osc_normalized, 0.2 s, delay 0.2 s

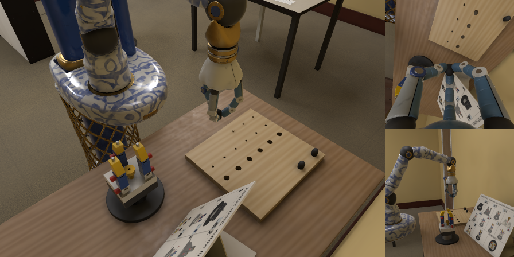R 524 53 245, 1 -2 -100, 100 -6 1, 12, tips 0 -14 145, 12 7 145, -12 7 145. Base. Camera 873 -322 704, -54 45 -71, 66 75 -2

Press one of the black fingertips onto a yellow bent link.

[-0.104, -0.330, 0.041, 0.000, 0.000, 0.000, 1.00, 0.000, 0.000, 0.000, 0.000, 0.000, 0.000, 0.000, 0.000, 0.000, 0.000, 0.000, 0.000]
